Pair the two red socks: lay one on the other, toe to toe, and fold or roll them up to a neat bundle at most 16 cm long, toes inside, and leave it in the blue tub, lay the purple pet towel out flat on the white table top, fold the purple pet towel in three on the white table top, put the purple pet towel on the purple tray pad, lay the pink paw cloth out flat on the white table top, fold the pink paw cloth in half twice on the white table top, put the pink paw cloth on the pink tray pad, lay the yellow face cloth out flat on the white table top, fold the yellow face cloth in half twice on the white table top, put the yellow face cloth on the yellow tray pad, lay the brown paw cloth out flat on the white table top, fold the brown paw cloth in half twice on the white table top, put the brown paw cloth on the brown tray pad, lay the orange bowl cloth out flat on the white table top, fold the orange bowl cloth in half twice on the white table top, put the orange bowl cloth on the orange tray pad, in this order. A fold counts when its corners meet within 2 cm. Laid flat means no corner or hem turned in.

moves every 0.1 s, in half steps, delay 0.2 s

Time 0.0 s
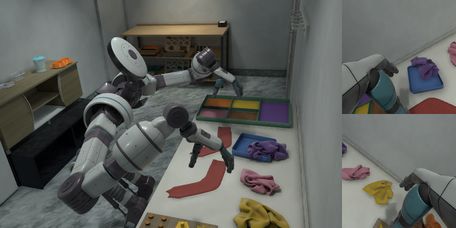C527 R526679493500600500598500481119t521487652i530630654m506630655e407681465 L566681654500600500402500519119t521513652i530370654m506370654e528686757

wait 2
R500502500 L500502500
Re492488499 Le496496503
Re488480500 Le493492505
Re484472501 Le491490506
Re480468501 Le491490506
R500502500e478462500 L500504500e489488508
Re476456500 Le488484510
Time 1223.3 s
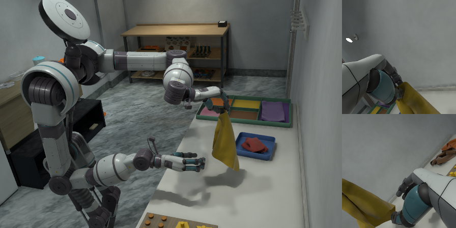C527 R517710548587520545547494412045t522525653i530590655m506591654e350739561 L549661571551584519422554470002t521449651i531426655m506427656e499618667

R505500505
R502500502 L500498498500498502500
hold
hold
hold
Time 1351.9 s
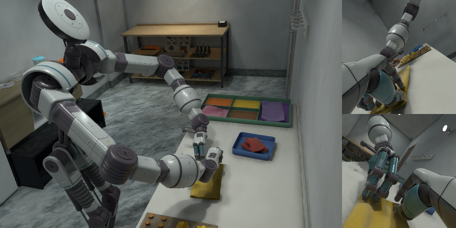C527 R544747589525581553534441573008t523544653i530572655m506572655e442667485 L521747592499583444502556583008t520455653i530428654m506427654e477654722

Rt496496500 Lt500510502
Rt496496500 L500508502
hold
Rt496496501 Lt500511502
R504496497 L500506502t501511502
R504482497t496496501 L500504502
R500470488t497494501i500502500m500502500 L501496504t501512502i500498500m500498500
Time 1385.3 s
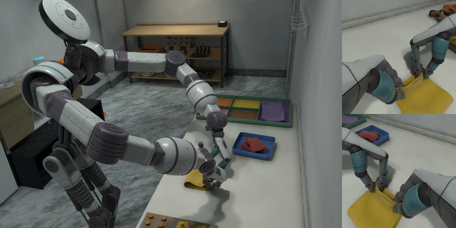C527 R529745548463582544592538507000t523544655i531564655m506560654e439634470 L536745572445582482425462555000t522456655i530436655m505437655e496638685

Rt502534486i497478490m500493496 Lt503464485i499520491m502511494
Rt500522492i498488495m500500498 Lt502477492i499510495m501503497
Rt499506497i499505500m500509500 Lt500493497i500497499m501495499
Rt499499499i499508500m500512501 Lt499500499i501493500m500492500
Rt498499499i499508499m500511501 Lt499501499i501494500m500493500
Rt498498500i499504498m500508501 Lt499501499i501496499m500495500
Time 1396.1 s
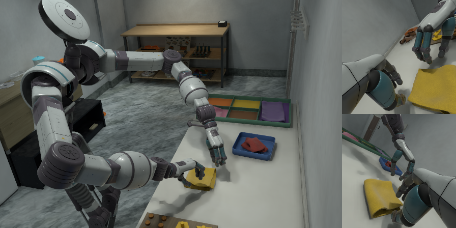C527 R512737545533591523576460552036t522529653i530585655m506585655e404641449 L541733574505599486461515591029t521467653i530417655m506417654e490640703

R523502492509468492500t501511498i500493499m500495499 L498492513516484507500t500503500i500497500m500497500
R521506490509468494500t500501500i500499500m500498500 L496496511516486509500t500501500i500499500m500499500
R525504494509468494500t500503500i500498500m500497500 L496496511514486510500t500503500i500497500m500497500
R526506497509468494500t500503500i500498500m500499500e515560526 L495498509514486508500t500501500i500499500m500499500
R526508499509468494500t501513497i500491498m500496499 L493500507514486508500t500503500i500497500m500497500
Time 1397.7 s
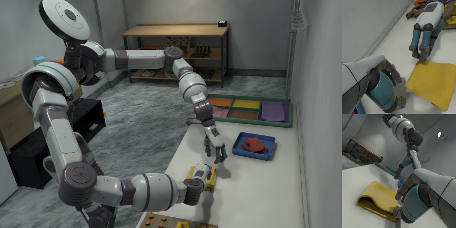C527 R523740544522583551533444576020t521538653i530578655m506578654e409667459 L538732580492599511438486577040t521472653i530412655m506412654e493635697

R466484524492510503500t500501500m500499500
R460484529494512503500t500507498i500495499m500498499
R455490534494510503500t500499500i500499500m500499500
R457496532496508503500t500501501i500498500m500496500
R458502530t500500501i500499500m500500501 L500500500
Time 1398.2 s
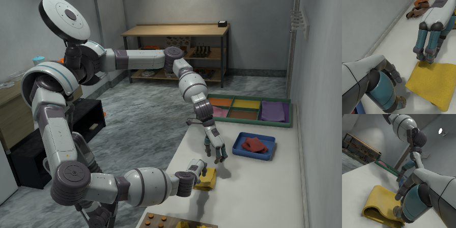C527 R516736550524586545540449576012t522543652i530574654m506577654e404660454 L538732580492599511438486577040t521472653i530412655m506412654e493635697

R466508524500500500500t501514496i500491497m500496498
R473508517t500500501i500500501m500499500
R481512509t500502500i500499500
R491518506t501508497i500495498m500496499
R496520503t500498500i500501500m500501500
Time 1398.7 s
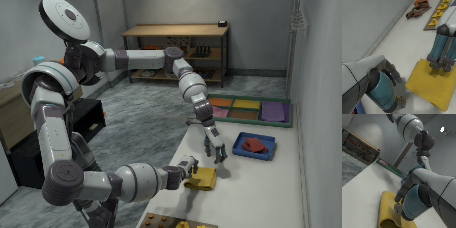C527 R507737556525587543542450576005t522547652i530570654m506573653e400660452 L538732580492599511438486577040t521472653i530412655m506412654e493635697

R500520500t499495502i500504502m500500501
R500518500t499492503i500505502
R498516500m500500501
R498512500
R498512500
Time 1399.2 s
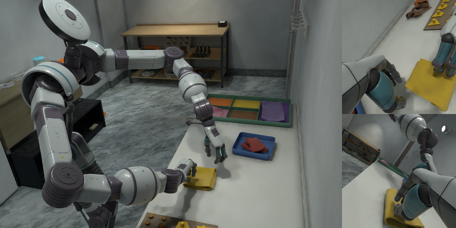C527 R506742557524587544542450576009t521544653i530573655m506573655e400663454 L538732580492599511438486577040t521472653i530412655m506412654e493635697

R498512500
R498512500t500498500
R498512502
R498510502t500495501
Rt500495501
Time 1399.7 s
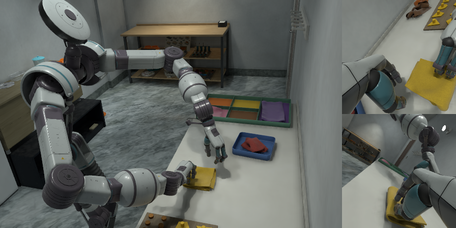C527 R506745556524587543542450576006t521547652i530573654m506573655e400665454 L538732580492599511438486577040t521472653i530412655m506412654e493635697

hold
Rt501496501
R500502500t501496501
hold
Rt500497501
hold
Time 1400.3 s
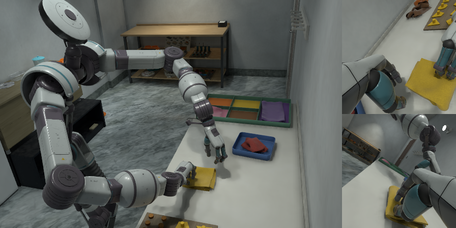C527 R505746557524587543542450576011t522542653i530573654m506573655e400665454 L538732580492599511438486577040t521472653i530412655m506412654e493635697

hold
R500490500
R502480498
R506476497t500498501
R511478494t500501500
R530478487
R547480478t500503499
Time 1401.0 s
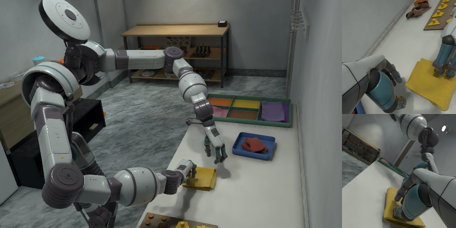C527 R506743556525587543542450576013t521540654i530573654m506573655e400663453 L538731580492599511438486577040t521472653i530412655m506412654e493635697

R553488477
R553496477
R551498479
R548500482
R546502484
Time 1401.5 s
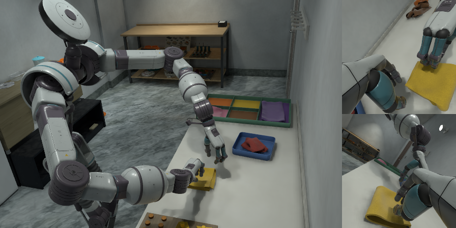C527 R518739551524587544542450576010t522543653i530573654m506573655e407662456 L538732580492599511438486577040t521472653i530412655m506412654e493635697

R542504485
R535506490
R525508492
R514512498
R506516499
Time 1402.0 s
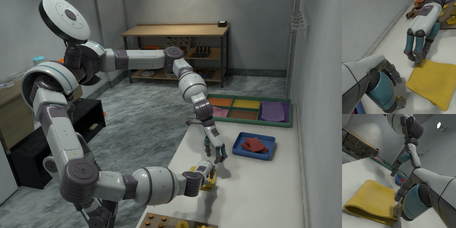C527 R528739547524587544542450576010t522543653i530573654m506573655e412664460 L538732580492599511438486577040t521472653i530412655m506412654e493635697

R502520500
R500518500
R498516500
R500514500
R500514500
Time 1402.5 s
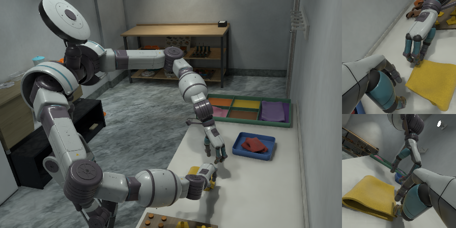C527 R530744547524587544542450576010t522543653i530573654m506573655e414667462 L538732580492599511438486577040t521472653i530412655m506412654e493635697

R500512500
R500510498
R502508500
Rt500498501
R500506500t499497501
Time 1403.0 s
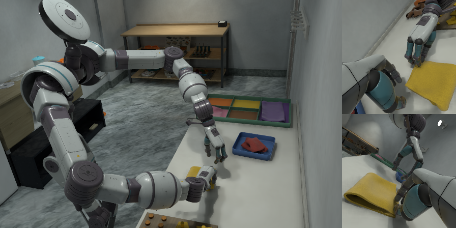C527 R530747547524587543542450576008t522545653i530573654m506573655e414668463 L538731580492599511438486577040t521472653i530412655m506412654e493635697

Rt499496501
hold
Rt499494501
hold
Rt499494502
Rt499493502
hold
Rt499493501
Rt499492501
hold
Rt499492502
hold
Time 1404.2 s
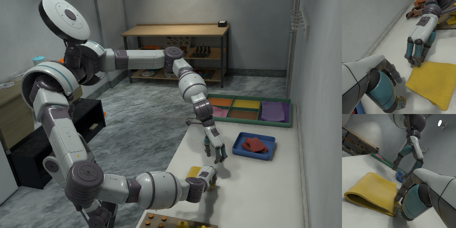C527 R530747547525587543542450576010t521543653i530573654m506573655e414668463 L538732580492599511438486577040t521472653i530412655m506412654e493635697

hold
Rt499492502
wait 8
Rt500492502
R500502500
R500496500
R500488498t500492501i500501500m500501500
R499476494
R498468490500498500500t500495500i500502500m500502500
R497468484502494500500t500502499m500501500
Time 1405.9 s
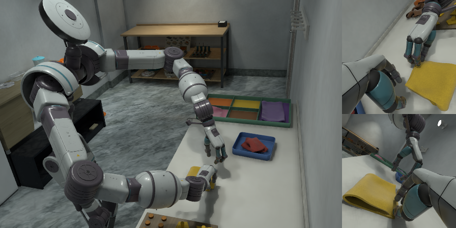C527 R530744546524587543542450576017t521536655i530573654m506574655e414666462 L538732580492599511438486577040t521472653i530412655m506412654e493635697

R498476478502490500500t500504499i500502500m500502500
R505482471504486499500t500505499m500501500
R511486470504484499500m500501500
R510494474504486499500i500501500
R509498482502490500500
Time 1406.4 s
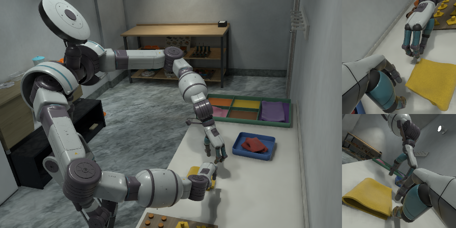C527 R530737540521586547534448578016t521539654i530576654m506576655e415664461 L538731580492599511438486577040t521472653i530412655m506412654e493635697

hold
hold
hold
hold
R496500501 L505502495496502499500t501500500i500501500m500501500
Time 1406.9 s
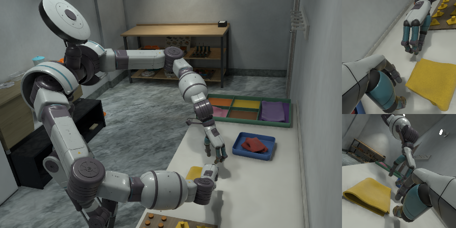C527 R531737538519585549531447579016t521540653i530576654m506576655e417664463 L538731580492599511438486577040t521472653i530412655m506412654e493635697

R494500501502500500500i500499500 L510502490491508495500t501498500i500502500m500502500
R490500502 L516502485486512492500m500501500
R486502502504502497500t500501500m500499500 L519502478482516491500t501490499i500505499m500503499
R484500503 L520502476480518489500t500498500i500502500m500503500
R482502503504502499500 L518504475478520490500t500497500i500504500m500505500
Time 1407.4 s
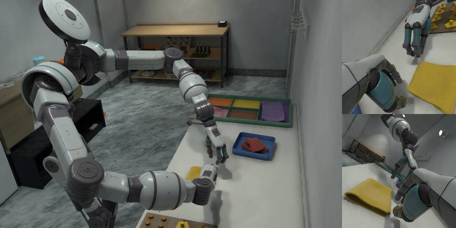C527 R530737539520584550531446578016t521540653i530575654m506576655e415665461 L541732576497600503444496583035t522469653i530414654m506413654e492638698

R483500505504502499500t500501500 L516506473478522490500t499499501i500503501
R483504505504502499500i500499500 L514508473478522490500t500497500i500502500m500501500e496520501
R485502505504502497500 L510508474476520488500t501486497i500508498m500504499
R485500505504502497500t500501500m500499500 L505508473476520488500t500499500i500503500m500503500
R483502507504502499500 L499512474476520490500t499499500i500503500m500504500
